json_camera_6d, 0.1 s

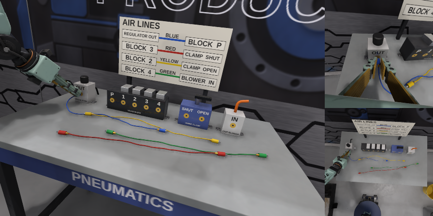R -433 -81 882, 27 39 88, 88 27 -39, 14. Camera 1241, 11 -92 -38
{"arm": {"position": [-0.433, -0.081, 0.882], "rotation": [0.390, -0.881, 0.268, 0.880, 0.270, -0.391], "gripper": 0.014}}

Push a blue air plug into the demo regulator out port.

{"arm": {"position": [-0.432, -0.083, 0.886], "rotation": [0.384, -0.885, 0.263, 0.884, 0.270, -0.382], "gripper": 0.000}}
